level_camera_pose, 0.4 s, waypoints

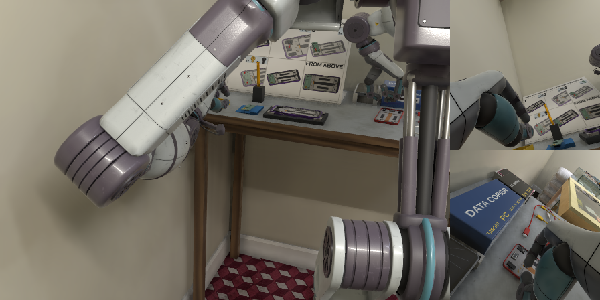R 515 397 1470, -6 100 2, 95 7 -31, 0, tips 24 43 133, 27 74 135, 9 54 93. L 11 367 1350, 44 36 82, 4 91 -42, 0, tips 22 -45 154, 25 -71 155, 9 -55 93. Base. Camera 1254, 1 37 93, 100 -3 0
R629599618494600502595507469000t500500500i500500500m500500500 L503592587544536582504591458000t500500500i500500500m500500500 B500500500

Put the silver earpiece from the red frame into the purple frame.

R640603621499600500590500456000 L503592588544536582504591458001i500500501m500499500
